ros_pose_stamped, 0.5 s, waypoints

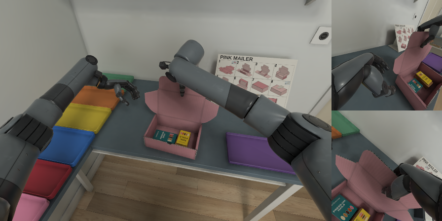R 712 24 1005, -9 0 -100, 100 -3 -9, 0, tips 19 40 123, 24 53 125, 6 52 124, -13 50 119. L 699 261 951, -29 -62 -73, -91 41 2, 50, tips 17 -14 123, 27 -80 125, 6 -80 125, -16 -81 121. Base. Head 9 41. Camera 134 13 1402, 74 11 -66, 15 -99 0
right_pose: {position: {x: 0.7118, y: 0.0241, z: 1.0045}, orientation: {x: -0.716, y: -0.697, z: 0.034, w: 0.031}}
right_gripper: {position: 0.0000}
right_thumb: {thumb_x: 0.0187, thumb_y: 0.0396, thumb_z: 0.1227}
right_index: {index_x: 0.0240, index_y: 0.0533, index_z: 0.1247}
right_middle: {middle_x: 0.0056, middle_y: 0.0518, middle_z: 0.1238}
right_ring: {ring_x: -0.0129, ring_y: 0.0503, ring_z: 0.1187}
left_pose: {position: {x: 0.6987, y: 0.2613, z: 0.9509}, orientation: {x: 0.509, y: -0.778, z: 0.193, w: 0.315}}
left_gripper: {position: 0.0501}
left_thumb: {thumb_x: 0.0170, thumb_y: -0.0135, thumb_z: 0.1232}
left_index: {index_x: 0.0266, index_y: -0.0800, index_z: 0.1248}
left_middle: {middle_x: 0.0056, middle_y: -0.0802, middle_z: 0.1246}
left_ring: {ring_x: -0.0156, ring_y: -0.0807, ring_z: 0.1211}
base: {forward: 0.0000, left: 0.0000, turn_left: 0.000}
head: {pan: 0.150, tilt: 0.720}

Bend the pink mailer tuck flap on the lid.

right_pose: {position: {x: 0.7111, y: 0.0233, z: 1.0053}, orientation: {x: -0.695, y: -0.718, z: 0.033, w: 0.030}}
right_gripper: {position: 0.0008}
right_thumb: {thumb_x: 0.0224, thumb_y: 0.0669, thumb_z: 0.1088}
right_index: {index_x: 0.0230, index_y: 0.0387, index_z: 0.1178}
right_middle: {middle_x: 0.0056, middle_y: 0.0426, middle_z: 0.1191}
right_ring: {ring_x: -0.0131, ring_y: 0.0504, ring_z: 0.1184}
left_pose: {position: {x: 0.6662, y: 0.2695, z: 0.9477}, orientation: {x: 0.421, y: -0.858, z: 0.116, w: 0.269}}
left_gripper: {position: 0.0509}
left_thumb: {thumb_x: 0.0164, thumb_y: -0.0132, thumb_z: 0.1232}
left_index: {index_x: 0.0267, index_y: -0.0798, index_z: 0.1248}
left_middle: {middle_x: 0.0056, middle_y: -0.0804, middle_z: 0.1247}
left_ring: {ring_x: -0.0159, ring_y: -0.0805, ring_z: 0.1211}
base: {forward: -0.0001, left: 0.0000, turn_left: 0.001}
head: {pan: 0.151, tilt: 0.720}
